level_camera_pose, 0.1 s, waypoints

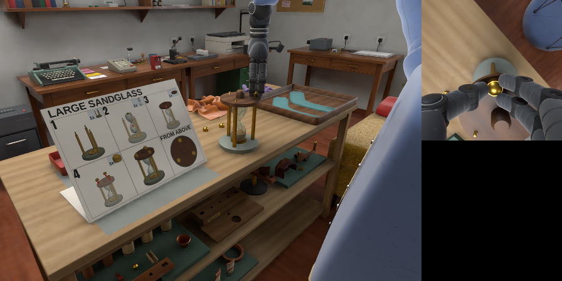R 159 277 981, 0 100 0, -7 0 -100, 11, tips 0 -16 175, 15 19 177, -15 17 177. Base. Camera 493, 0 44 90, 100 1 0
R540569495500600500493500400011t500500500i500500500m500500500 B500500500

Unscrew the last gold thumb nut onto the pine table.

R539570495500600500538500408001t500503499m500499500
